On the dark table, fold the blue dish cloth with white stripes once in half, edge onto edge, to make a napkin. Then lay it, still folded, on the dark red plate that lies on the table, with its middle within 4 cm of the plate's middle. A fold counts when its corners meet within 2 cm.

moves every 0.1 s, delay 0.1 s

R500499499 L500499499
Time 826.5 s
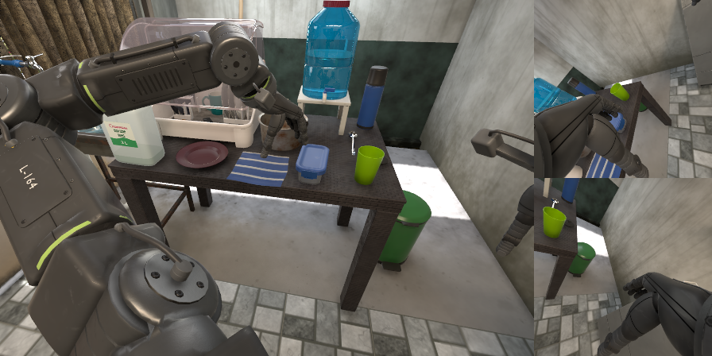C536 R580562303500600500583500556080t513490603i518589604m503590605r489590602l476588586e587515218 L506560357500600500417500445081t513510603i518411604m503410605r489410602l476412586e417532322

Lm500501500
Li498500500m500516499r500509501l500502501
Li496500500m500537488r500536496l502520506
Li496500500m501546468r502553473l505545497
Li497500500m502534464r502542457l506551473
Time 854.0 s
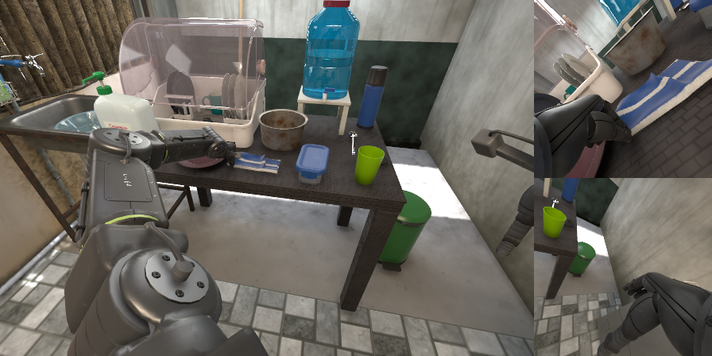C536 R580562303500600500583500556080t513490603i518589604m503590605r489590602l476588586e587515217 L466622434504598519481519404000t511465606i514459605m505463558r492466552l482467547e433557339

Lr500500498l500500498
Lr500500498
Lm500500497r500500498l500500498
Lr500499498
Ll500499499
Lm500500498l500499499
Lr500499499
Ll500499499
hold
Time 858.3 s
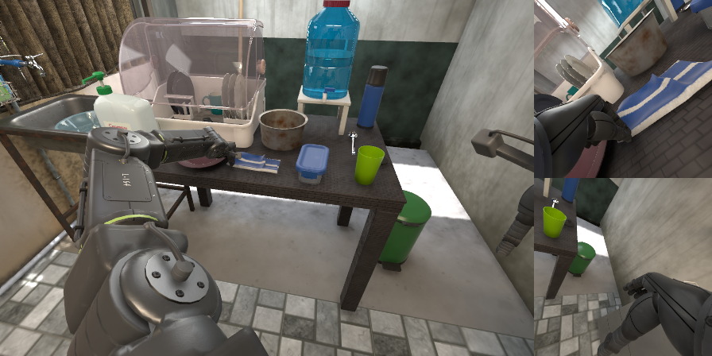C536 R580562303500600500583500556080t513490603i518589604m503590605r489590602l476588586e587515217 L466621434504597522482522404000t510465605i514459605m505462554r491464547l481465543e432556338

L502489496513501497500
L502493496
Lt502498499i500499500m500501502r500501503l501501502
Lt502499499m500502504r501502505l501502504
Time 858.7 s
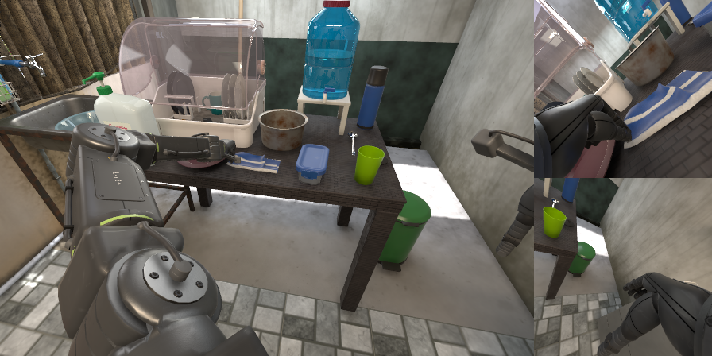C536 R580562303500600500583500556080t513490603i518589604m503590605r489590602l476588586e587515218 L467617434506593536482537409000t510465605i514459605m505462554r491464547l481465543e428553336

Li501500500m500501506r500501506l501502505
Lt501495497i501505498r500501504l500501504
L500499499t501494497i501506498m500500502r500500501l500500501
L499500500496500500500t501496499i500504499r500500501l500500501
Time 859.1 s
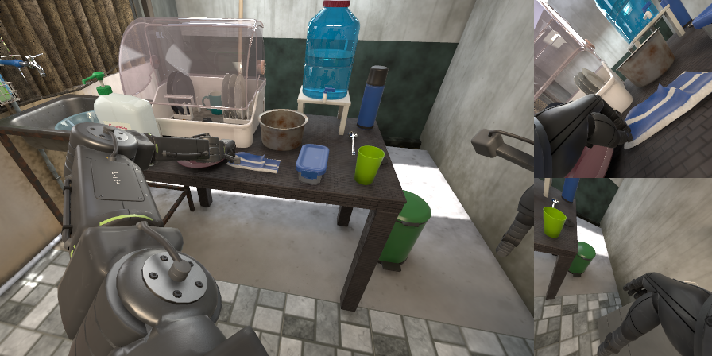C536 R580562303500600500583500556080t513490603i518589604m503590605r489590602l476588586e587515217 L467617434507593537482538409000t511465605i514456606m505463559r492466552l482467547e428553336

L499501501492500501500t501500500i500500499m500500502r500500501
L499501502488500502500t501508500i499492500r500500502l500500501
L499501503487500503500t501504500i499493501m500500502l500500501
L499502503486500503500t501505500i500493500l500500501
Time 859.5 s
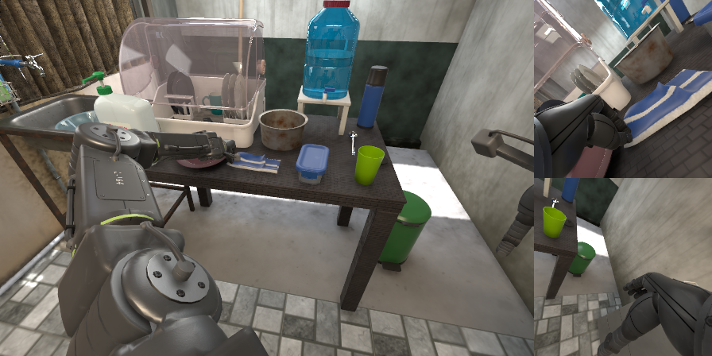C536 R580562303500600500583500556080t513490603i518589604m503590605r489590602l476588586e587515218 L466617435506595531482531407000t512468605i514456606m505463561r492466554l482467549e429554337

L499503502486500503500t500501500i500499500r500500501
L499503502485500503500t500506500i499495499
L499503501486500502500t501509500i499491499
L500504500489501502500t500508500
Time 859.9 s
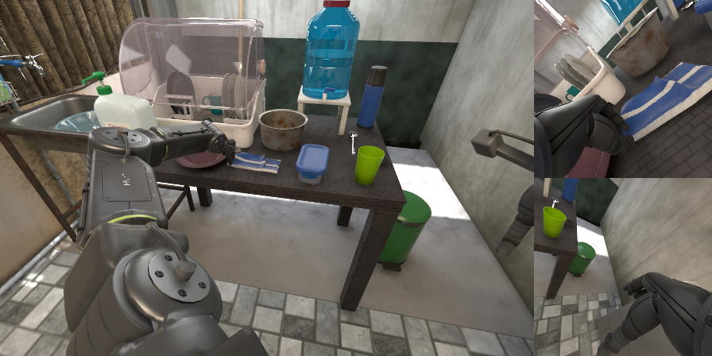C536 R580562303500600500583500556080t513490603i518589604m503590605r489590602l476588586e587515217 L466618435503598517481517403002t512471605i514450606m505463562r492466555l482467550e434557339

L500507499
L500507499t500502500
L500506499
L500503499
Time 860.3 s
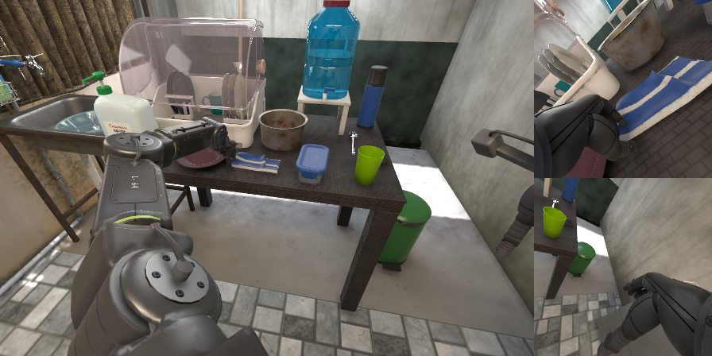C536 R580562303500600500583500556080t513490603i518589604m503590605r489590602l476588586e587515217 L466621435501600505480505402015t512480605i513441605m505463562r492466555l482467550e437560341

hold
hold
L500500498t500497500
Lt500495500i500504500
L499501498
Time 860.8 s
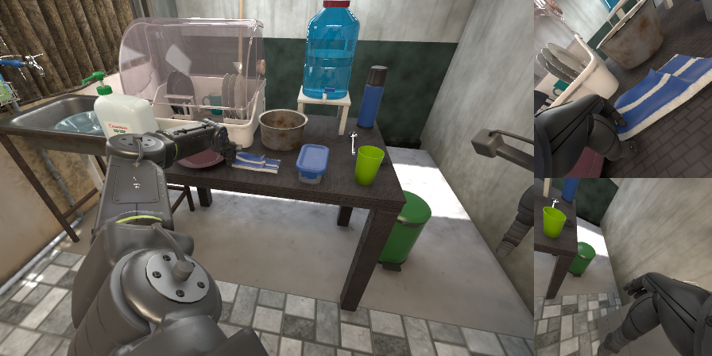C536 R580562303500600500583500556080t513490603i518589604m503590605r489590602l476588586e587515218 L466622436501600505480505402015t512480605i513441605m505463562r492466555l482467550e438560341

hold
Li500501500
Lt500493498i500505499m500500499r500500499l501500499
L500501499t501488497i501510498m500500497r500500497l501500498
Lt501488496i501510497
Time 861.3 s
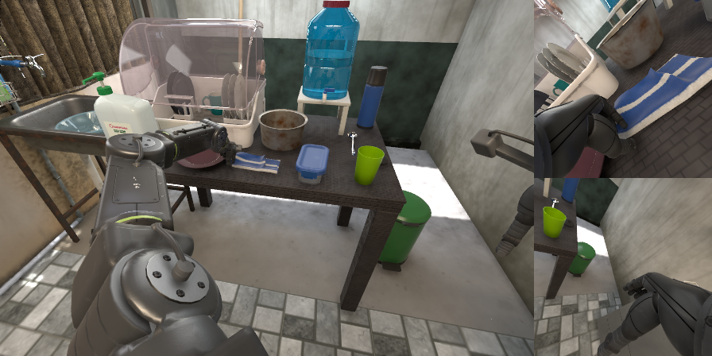C536 R580562303500600500583500556080t513490603i518589604m503590605r489590602l476588586e587515218 L466622436501600505480505402008t513475604i513446605m505463562r492466555l482467549e438560342

Lt501492498i501507498m500500497r500500498l500500498
Lt499509502i499493502m500500502r500500502l500500502
Lt498511503i498491503m500501503r500500502l500500501
Lt499507502i499495502m500500503r500500502l500500502
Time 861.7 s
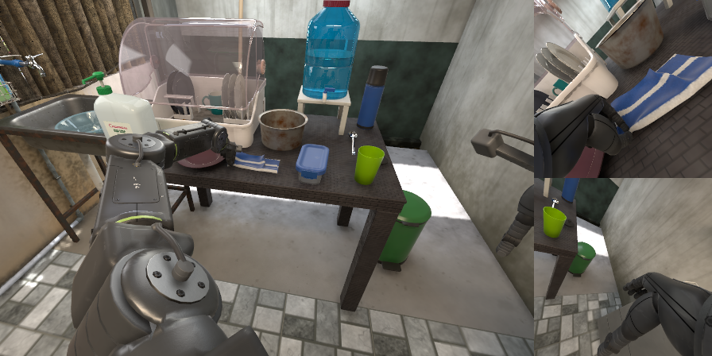C536 R580562303500600500583500556080t513490603i518589604m503590605r489590602l476588586e587515217 L466622435501600505480505402000t514466602i514453603m505463559r492466553l482467547e438560341

Lt500499500i500501500
Lt501492499i501508498m500500499r500500499l500500499
Lt501488497i502512496m500500497r500500497l500500498
Lt501493498i501506498l501500498
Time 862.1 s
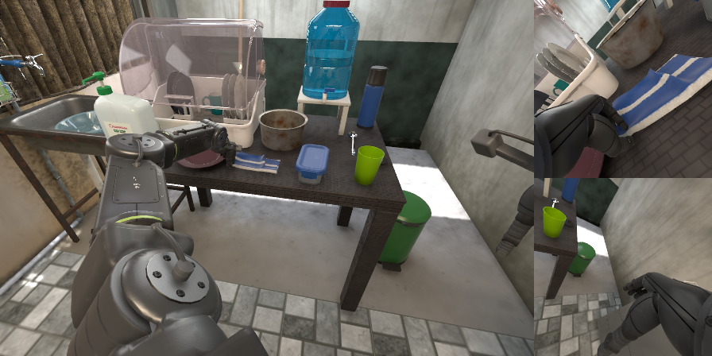C536 R580562303500600500583500556080t513490603i518589604m503590605r489590602l476588586e587515218 L466622435501600505480505402001t513471604i513450605m505464562r492466555l482467549e438560341

L500499498t501493498i501506498m500500497r500500498l501499498
Lm500500497r500500498
Lr500500498l500500498
Lt500493498i501507498m500500497r500500498l500500498
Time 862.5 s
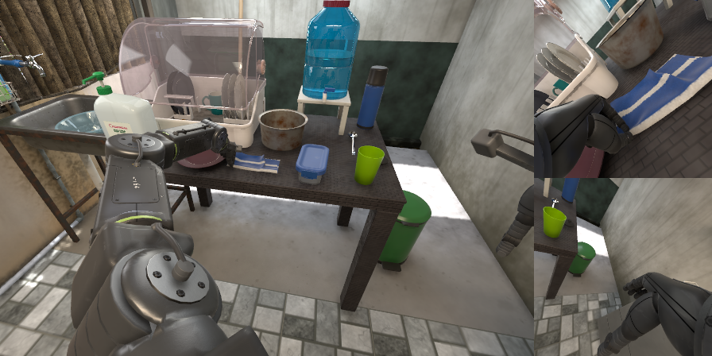C536 R580562303500600500583500556080t513490603i518589604m503590605r489590602l476588586e587515218 L466622435501600505480505402000t513466603i514454604m505463557r492466551l482466546e438560341

L500499498r500500498
L500498498501500499500t500492497m500500498r500500498l500500498
L499495498506499499500t501491497i502508497m500499498r500499498l500499498
L499491499512499498500
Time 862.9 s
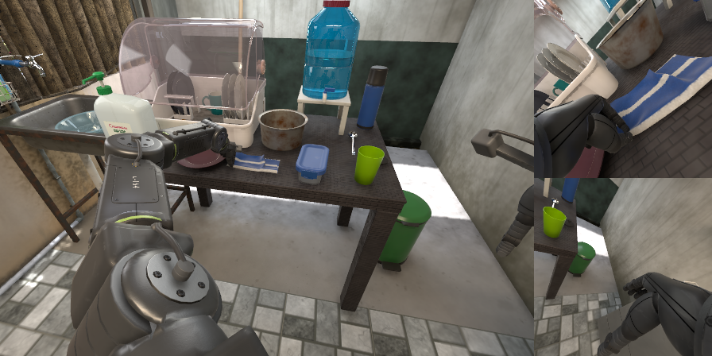C536 R580562303500600500583500556080t513490603i518589604m503590605r489590602l476588586e587515218 L466622435501600505480505402000t513466603i514454604m505463555r492466549l482466544e437560341

L499486499518499497500i501508497
L500483498520500496500m500500499r500499499
L501487497515501496500
L502492497
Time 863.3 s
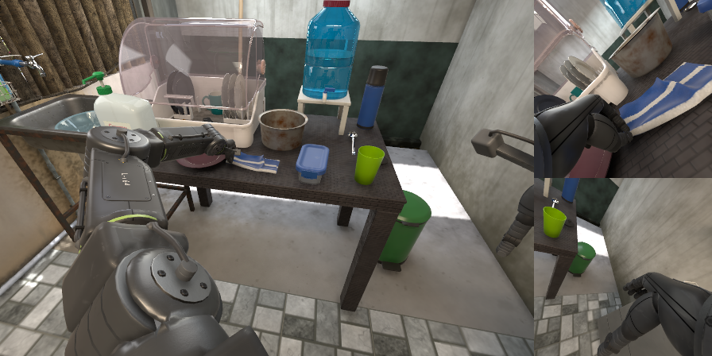C536 R580562303500600500583500556080t513490603i518589604m503590605r489590602l476588586e587515217 L465618436503597524482525405000t513466603i514454604m505462553r492465547l482465543e432556338

L502497497503501498500r499499500
hold
hold
hold
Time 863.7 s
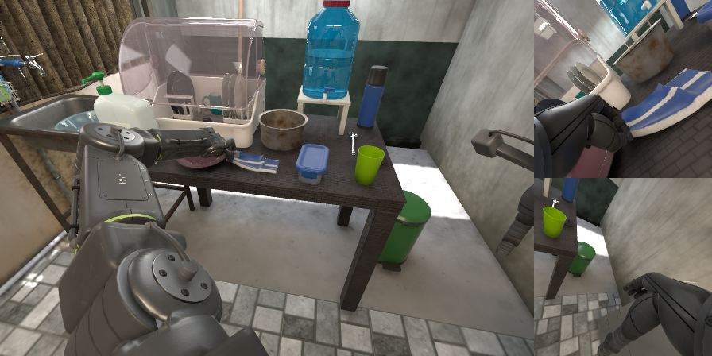C536 R580562303500600500583500556080t513490603i518589604m503590605r489590602l476588586e587515217 L466617436506596529482529406000t513466603i514454604m505463553r491464547l482465543e430554337

hold
hold
hold
L499492500508499499500
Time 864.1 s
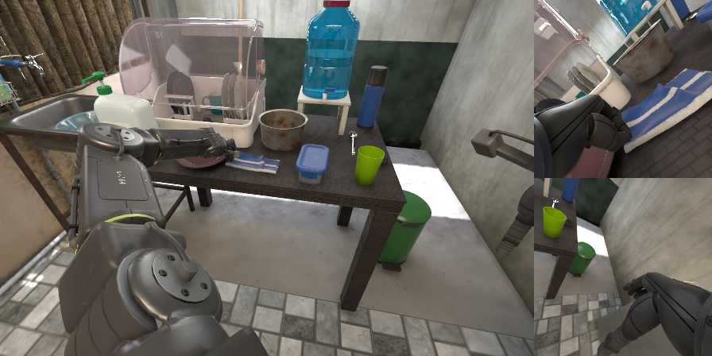C536 R580562303500600500583500556080t513490603i518589604m503590605r489590602l476588586e587515217 L466617436506596529482529406000t513464603i514456604m505463553r491464547l482465543e430554337

L498486500515499498500t500500502i500500502m500501510r500502508l500502507
L499481500521499496500
L500480499523499495500t499498501i500503500
L501482500521499496500t500495498i501506498m500499502
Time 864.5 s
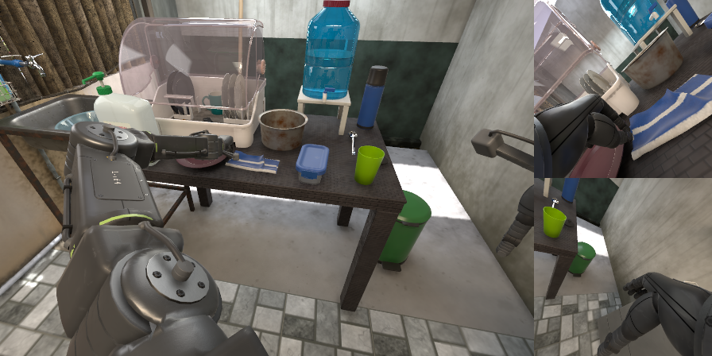C536 R580562303500600500583500556080t513490603i518589604m503590605r489590602l476588586e587515217 L465613437507590543484544412000t513465605i514455606m505464561r491466554l482467549e428553336

L501487500515499497500t501490497i502510497m500500498r500500499l501500499
Lt501494498i501506498r500500497l501500498
Lm500500497
Lt500496499i500504499l500499499
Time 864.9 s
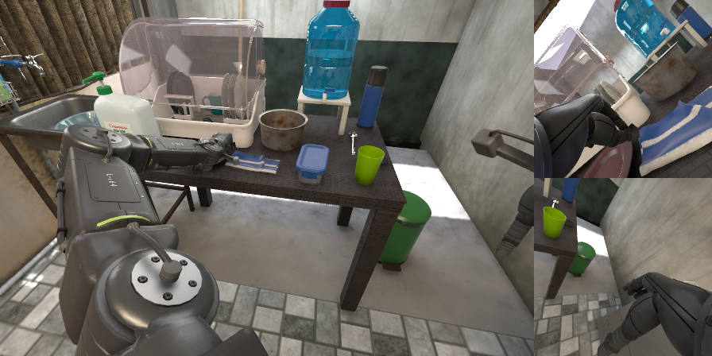C536 R580562303500600500583500556080t513490603i518589604m503590605r489590602l476588586e587515217 L466609437509582557487558419000t512465605i514457605m505464560r491466553l482467548e426553334

Lt500498499i500499500m500499500r500500501
Lt500496499i500501500m500500502l500500501
Lt501495498i501502499
Lt501494498i501503499
Lt501494498i501505498m500500499
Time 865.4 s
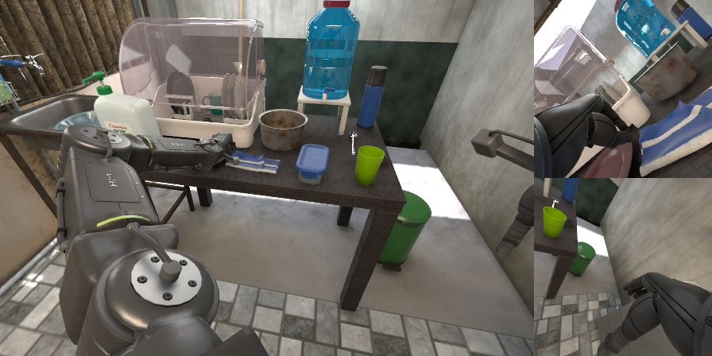C536 R580562303500600500583500556080t513490603i518589604m503590605r489590602l476588586e587515218 L466609437509581557487558420000t512466605i514457605m505463560r491466553l482467548e426553334

L502500497498500500500r500500499
L510504493491500502500t500498499i500502499m500500499r501500500
L519507488484501503500t500502499i499498500m500500502r500500501l500500501
L526510485479502504500t500510500i498490500r500500502
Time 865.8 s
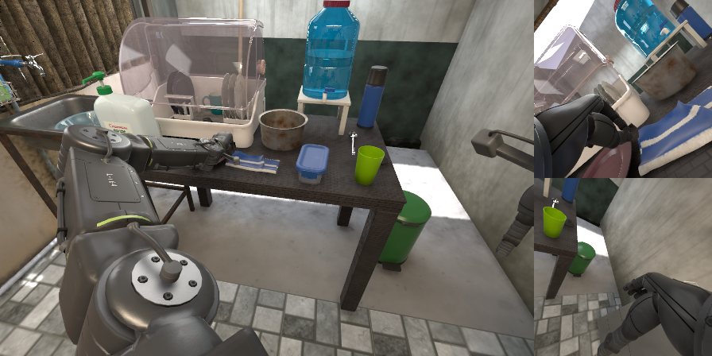C536 R580562303500600500583500556080t513490603i518589604m503590605r489590602l476588586e587515217 L466609437509583555487556418000t512465605i515456605m505463560r492466553l482467548e426553334

L529511483477502504500t500505500i499495500
L530512483477502503500t500508500i499492500l501500501
L528514483478503503500t500509500i499490500
L519518487484502502500
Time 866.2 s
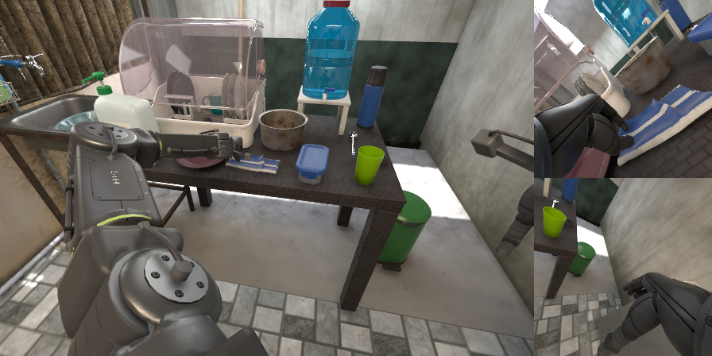C536 R580562303500600500583500556080t513490603i518589604m503590605r489590602l476588586e587515218 L475614432505594534484534408004t512472604i513449605m505463562r492466555l482467550e429553337

L510520492
L504517497
L501511500t500497500i500501500
L500505501t501492499i501506499r500500499l500500499
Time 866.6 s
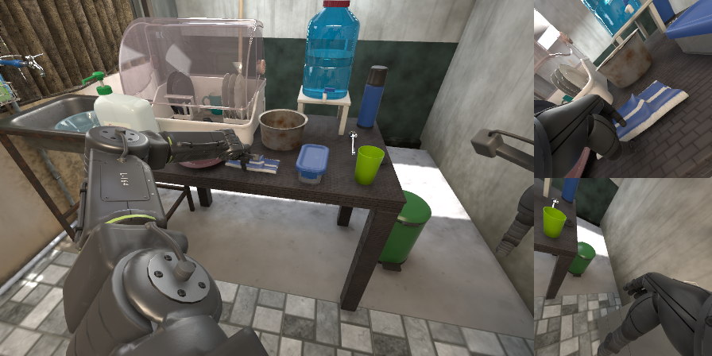C536 R580562303500600500583500556080t513490603i518589604m503590605r489590602l476588586e587515217 L479620428504598520481521404016t512480604i512440605m505463562r492466555l482467550e432556339

L500502501t500497500i500503500r500501500l499500500
L500501501t500501500i500501500r500500501l500500501
Lt500497499i500503499r500500499l501500500
L500501501t501492498i501509498m500500497r500500498l501500498
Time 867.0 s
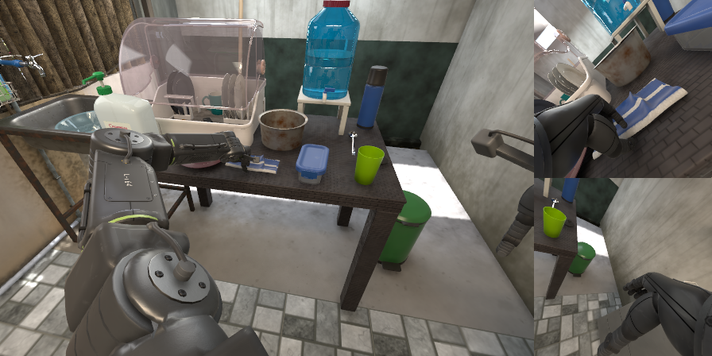C536 R580562303500600500583500556080t513490603i518589604m503590605r489590602l476588586e587515218 L480621429504598520481521404009t512475604i513444605m505463562r492467555l482467550e433557339

Lt501490497i501511497
Lt501492498i501508498m500500497r500500497l500500498
Li501505499m500500497l500500498
Lt499509503i499492503m500501500r500500499l500500499
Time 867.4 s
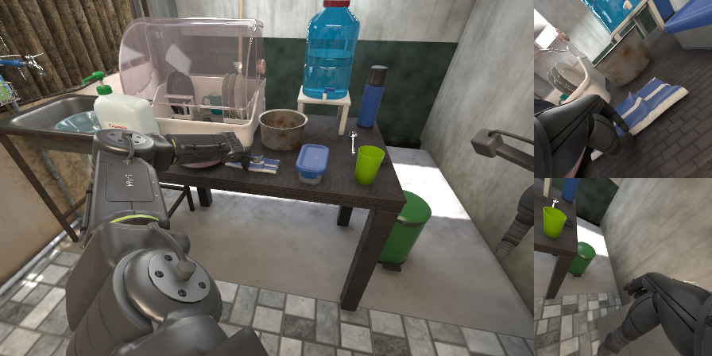C536 R580562303500600500583500556080t513490603i518589604m503590605r489590602l476588586e587515217 L480622430504598520481520404000t513466601i514454603m505463559r492466553l482467548e434557339

Lt499504503i499497503m500500504r500500503l500500503
L500499498t499502502
Lt500502501i500501500
Lt500495499i501506498l501500500
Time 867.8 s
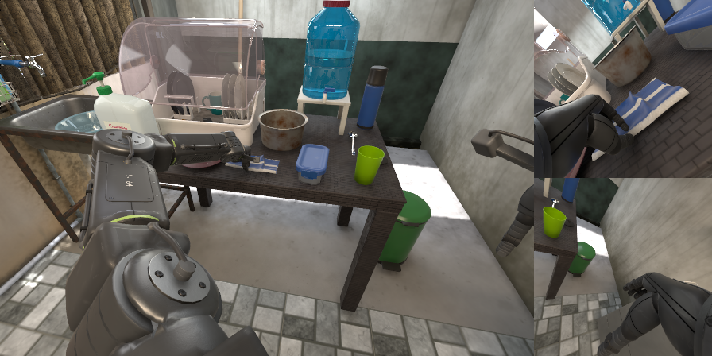C536 R580562303500600500583500556080t513490603i518589604m503590605r489590602l476588586e587515218 L480622430504598520481521404000t513469604i513450606m506464561r492467554l482467549e434557339

Lt501491497i502510496m500500497r500500498l500500498
Lt500493498i501508498l500500498
Lt501493498i501507498r500500497l500500498
Lm500500497l501500498
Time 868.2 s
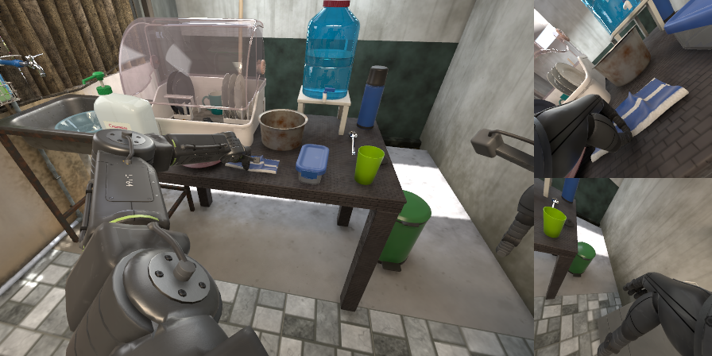C536 R580562303500600500583500556080t513490603i518589604m503590605r489590602l476588586e587515217 L480622430504598520481521404000t513465603i514456604m506463559r492467553l482467548e434557339

Lt501492498i501508497r500500498
L500498497501500500500t501492497m500500497r500500498l501500498
L500497493503500500500r500500498
L500496486504500499500t501492497i502509497m500500498r500500498l500500498
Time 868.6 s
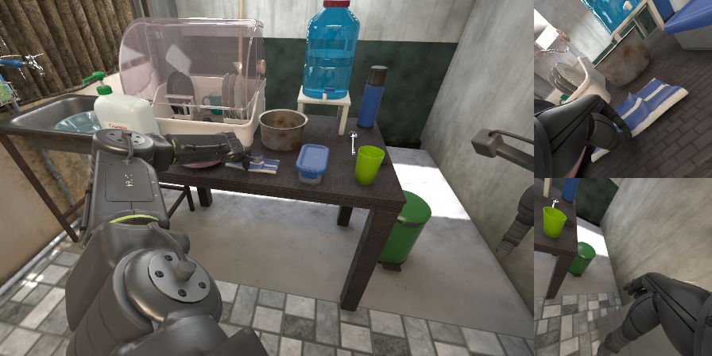C536 R580562303500600500583500556080t513490603i518589604m503590605r489590602l476588586e587515217 L480622429504598520481521404000t513464603i514456604m506463556r492467551l483467546e434557339

L501496476m500500498r500499498l500500498
L501497468m500500498
L500498462t501491497i501509496m500499498r500499499l500499499
L499499462r499499499
